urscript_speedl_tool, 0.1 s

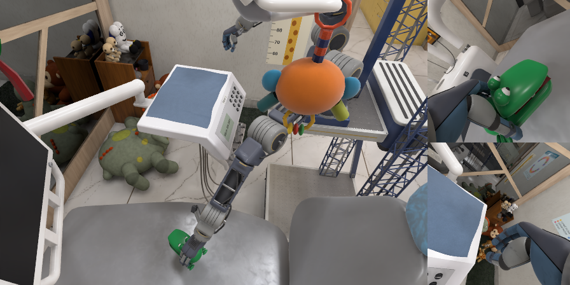R 73 590 1126, 0 100 1, -74 0 67, 15, tips 12 26 104, 17 53 105, 3 54 106, -11 54 102. L -81 1022 396, -3 99 10, 67 -6 74, 74, tips 12 4 105, 17 -83 106, 3 -81 106, -10 -77 102. Camera 1752, 0 73 68, 100 0 0

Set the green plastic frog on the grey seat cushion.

speedl(in_tool([-0.001, 0.002, 0.019, 0.00, 0.00, 0.00]), a=5) # right
rq_move(207) # right
set_thumb([0.000, 0.000, 0.000]) # right
set_index([0.000, 0.000, 0.000]) # right
set_middle([0.000, 0.000, 0.000]) # right
set_ring([0.000, 0.000, 0.000]) # right
speedl(in_tool([-0.004, -0.002, 0.018, 0.00, 0.00, 0.00]), a=5) # left
rq_move(70) # left
set_thumb([0.000, 0.000, 0.000]) # left
set_index([0.000, 0.000, 0.000]) # left
set_middle([0.000, 0.000, 0.000]) # left
set_ring([0.000, 0.000, 0.000]) # left
